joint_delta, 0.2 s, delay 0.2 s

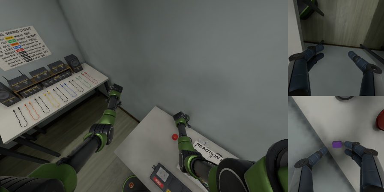R joints 11 13 63 -47 -55 -104, 556 -399 43, 5 -12 -99, -40 91 -13, 42, tips 0 -30 146, 12 29 147, -12 29 147. L joints -5 37 55 -34 -69 -120, 727 219 207, 0 0 -100, 66 75 0, 62, tips 0 40 145, 12 -39 146, -12 -39 146. Torso joints 812. Base. Camera 114 -5 995, 66 -4 -75, -6 -100 0

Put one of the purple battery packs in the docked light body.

R499504484493507512499t500500500i500500500m500500499 L500500500500500500501t500500499 B500500500
